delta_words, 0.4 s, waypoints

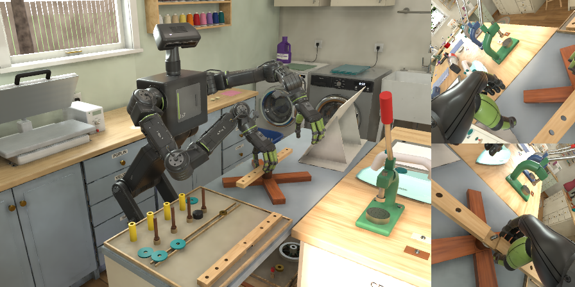R 168 587 1261, -5 100 -5, 85 2 -53, 34, tips 15 23 124, 21 72 125, 4 71 126, -12 70 122, -28 69 110. L 341 508 1347, 0 100 0, -57 0 82, 65, tips 15 -7 125, 21 -86 125, 4 -86 126, -12 -87 122, -27 -89 109. Base. Camera 663, -1 36 93, 100 2 0

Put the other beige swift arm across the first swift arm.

R right 0 open 13t500492500i500505500m500508500r500508500l501511500 L right 0 tipaway 0 open 1t500500500i500500500m500499499r500500500l499500500 B500500500
